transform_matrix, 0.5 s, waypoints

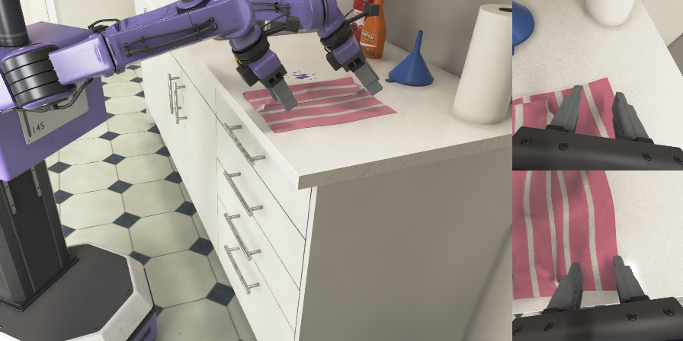R 629 128 969, 37 40 -84, 73 -69 -1, 44. L 779 293 970, 63 22 -74, 33 -94 0, 44. Camera 920 -715 1360, -32 78 -54, 92 40 3
right matrix: 0.577 0.727 0.371 0.629 0.606 -0.686 0.403 0.128 0.548 -0.008 -0.837 0.969; gripper: 0.044
left matrix: 0.702 0.329 0.632 0.779 0.243 -0.944 0.222 0.293 0.670 -0.002 -0.743 0.970; gripper: 0.044

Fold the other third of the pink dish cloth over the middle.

right matrix: 0.598 0.712 0.369 0.658 0.603 -0.702 0.378 0.100 0.528 -0.004 -0.849 0.957; gripper: 0.047
left matrix: 0.669 0.193 0.718 0.807 0.129 -0.981 0.144 0.257 0.732 -0.004 -0.681 0.958
